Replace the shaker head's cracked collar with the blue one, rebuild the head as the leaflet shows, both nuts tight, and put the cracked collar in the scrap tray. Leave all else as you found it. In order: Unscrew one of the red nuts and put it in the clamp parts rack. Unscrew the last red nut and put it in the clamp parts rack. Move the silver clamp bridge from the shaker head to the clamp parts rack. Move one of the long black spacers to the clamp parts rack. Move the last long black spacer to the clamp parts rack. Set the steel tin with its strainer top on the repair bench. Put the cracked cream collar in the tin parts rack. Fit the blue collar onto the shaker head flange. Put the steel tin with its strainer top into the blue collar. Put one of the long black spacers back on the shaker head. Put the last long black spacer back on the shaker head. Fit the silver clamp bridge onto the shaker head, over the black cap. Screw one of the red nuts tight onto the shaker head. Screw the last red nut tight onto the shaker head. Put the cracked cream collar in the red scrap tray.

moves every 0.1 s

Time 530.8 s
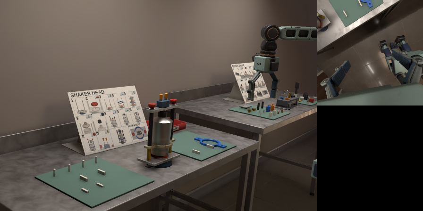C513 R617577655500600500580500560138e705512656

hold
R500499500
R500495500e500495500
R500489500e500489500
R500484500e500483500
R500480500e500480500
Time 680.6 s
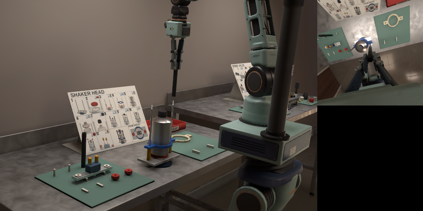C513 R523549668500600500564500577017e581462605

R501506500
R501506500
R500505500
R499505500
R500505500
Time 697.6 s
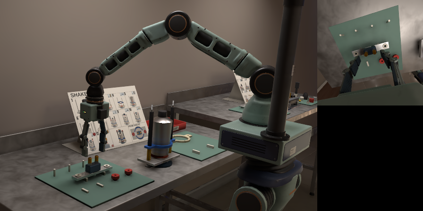C513 R447627601500600500564500577074e519506601

R500525502
R499531502
R500530501
R500523500
R500514500
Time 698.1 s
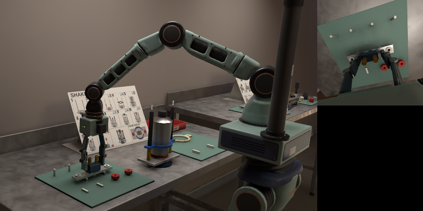C513 R447640601501600500564500577074e515515601

R500507500
R500503500
hold
R501500500500500500460
R501501500500500500460
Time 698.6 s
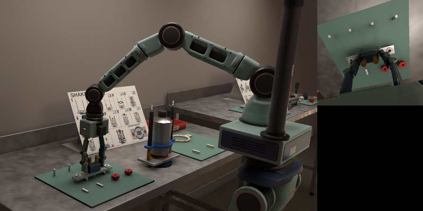C513 R447642601500600500564500577066e515516601

R500501500500500500460
R500501500500500500460
R500500500500500500490
R500500500500500500490
R500500500500500500490
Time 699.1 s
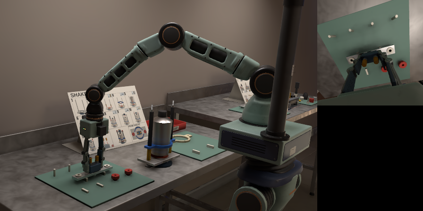C513 R447642601500600500564500577055e515516601

hold
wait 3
R500491500
R500478500
R500461501
R502449502e516469502
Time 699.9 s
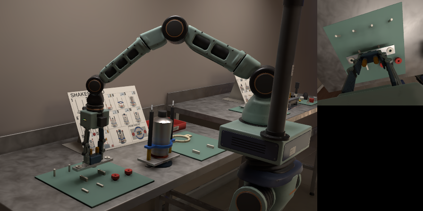C513 R447631601500600500564500577055e517510601

R507444504e520466504
R511443507
R515447510
R518449512
R519450513
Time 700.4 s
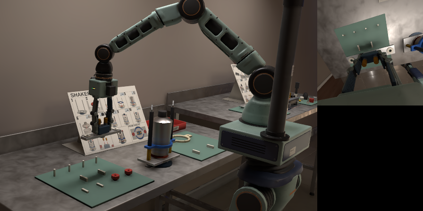C513 R455602606499600500564501577055e530491603

R519449513
R521448514
R522451515
R526456520
R532462525
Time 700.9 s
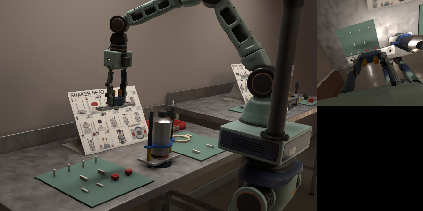C513 R467576616499600500564501577055e547476603

R537474529
R540483533
R542492534
R543497535
R543499535
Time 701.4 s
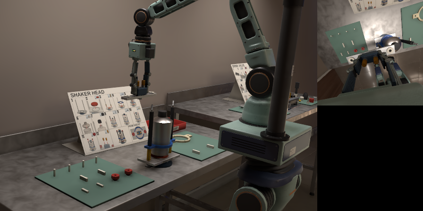C513 R489570635499600500564501577055e564467604

R542500535
R542500535
R540500533
R535503529
R526508521
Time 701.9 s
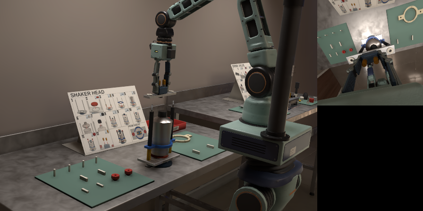C513 R508571651499600499564501577055e573464606

R514512511
R504513503
R500508500
hold
R500499500
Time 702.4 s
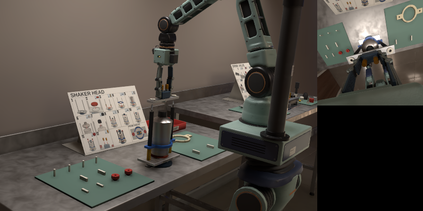C513 R512577654500600500564500577055e573465607

hold
hold
R500500500
R500502500
R500504500
R500504500
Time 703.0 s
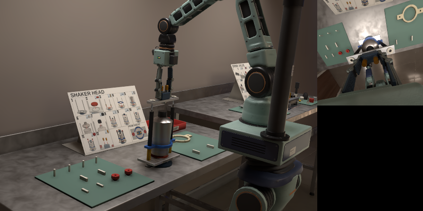C513 R511578654500600500564500577055e573465608

R500504500
R500504500
R500505500
R500504500
R500504500
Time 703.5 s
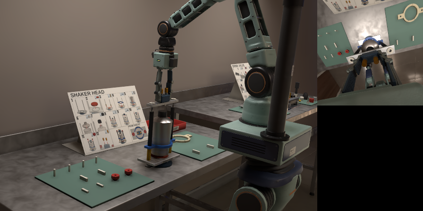C513 R511581654500600500564500577055e572466609

R501504500
R501504500
R500504500
R500504500
R500504500
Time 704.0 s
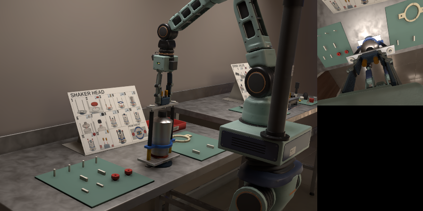C513 R511584655500600500564500577055e571466610

R501504499
R500504499
R500504500
R500504500
R500503500
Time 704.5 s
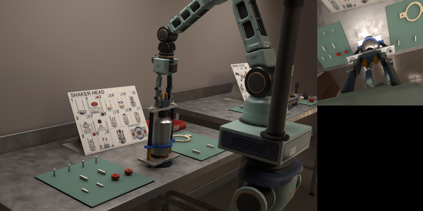C513 R512586654500600500564500577055e570467611

hold
hold
R500500500500500500519
hold
hold
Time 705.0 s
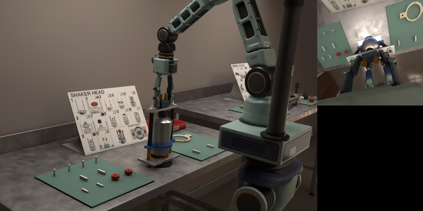C513 R511587654500600500564500577069e570467611

hold
R501498500
R501491500
R500481500
R499468500
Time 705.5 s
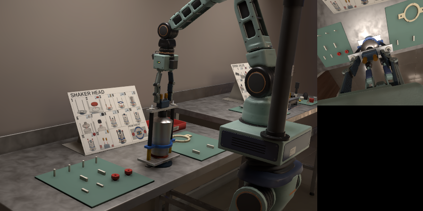C513 R512581654500600500564500577074e571466609

R499460498500500500472
R494466491
R486477482
R477491471
R470498462
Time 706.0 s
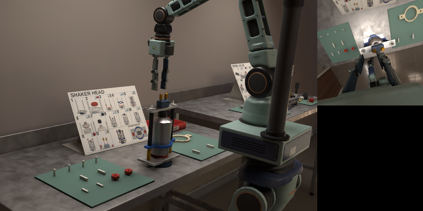C513 R505568645500600500564500577046e574463603

R468501457
R468503458
R468507458
R470512461
R474523465e480507504
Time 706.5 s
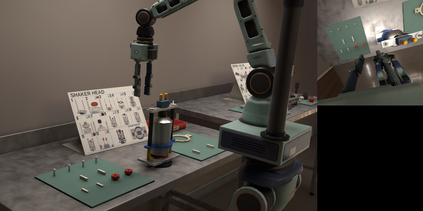C513 R488572622500600500564500577046e566465600

R478533470
R485543480
R491548487
R495550492
R496552495
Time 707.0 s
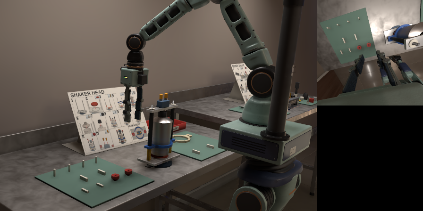C513 R482597613500600500564500577046e552472603

R497553496
R498551496
R499550497
R499551498
R499548499
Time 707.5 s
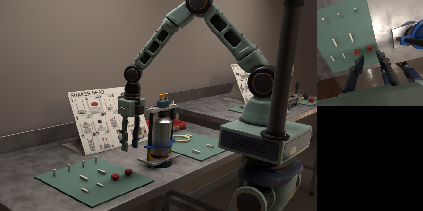C513 R481623611501600500564500577046e537485607

R500541499
R501529500
R500517501
R499507500
R500502500
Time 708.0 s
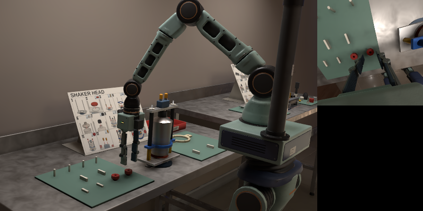C513 R481637611500600500564500577046e530493608

hold
hold
hold
R500508501
R500516501
R500521501
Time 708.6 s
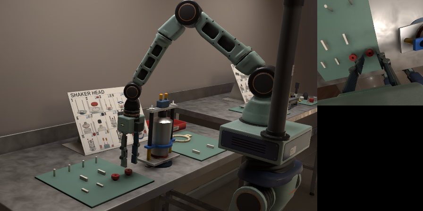C513 R481640611500600500564500577046e528496609

R501523501
R501518501
R499509501
R500503500
hold
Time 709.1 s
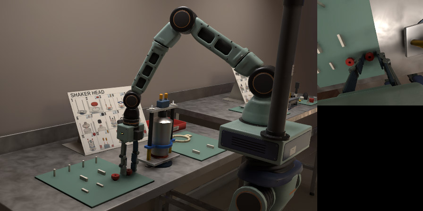C513 R481648611500600500564500577046e525501609

R500500500
R499500500500500500480
hold
R500501500
hold
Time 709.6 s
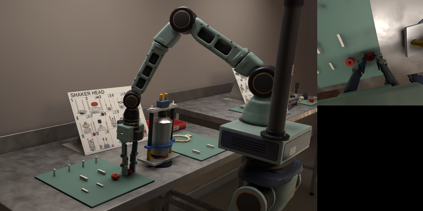C513 R481648611500600500564500577031e525501609

hold
hold
R500500500500500500495
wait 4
R500490500
R500478500e511485501
R501463500500497500500e519475501
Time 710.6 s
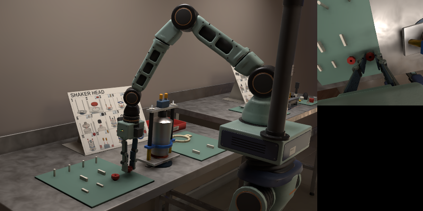C513 R481643611500600500564500577030e527498609

R501452501500492500500e525470501
R501445501500483499500e530468503
R501444502500474499500
R501446503500464499500
R502446503499456499500
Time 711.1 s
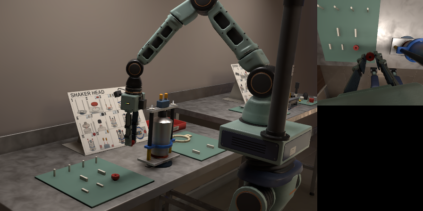C513 R482615612499600501529500596030e543481611

R502445504499451499500
R502445505500449499500
R502445505500448499500
R504447507499448499500
R509449513499446500500
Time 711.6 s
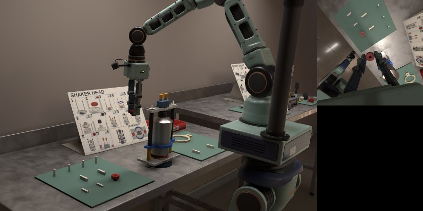C513 R483584615500600500439500579030e560472614

R515455520499446500500
R522465528500448499500
R528476535500452499500
R532486541499458499500e530497512
R535494543499464500500e529500513
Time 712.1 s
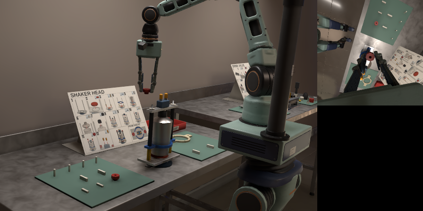C513 R494568629500600500400500505030e577467617

R535499543500467500500e526501512
R534500543501469500500
R534501542501470499500
R535502542500469499500
R533502541500470500500
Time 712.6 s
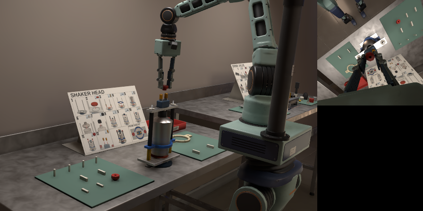C513 R514567656500600500419500442030e591468625

R530505537500474500500
R521517526501482499500
R511529514501489499500
R503527505
R501518501500499500500
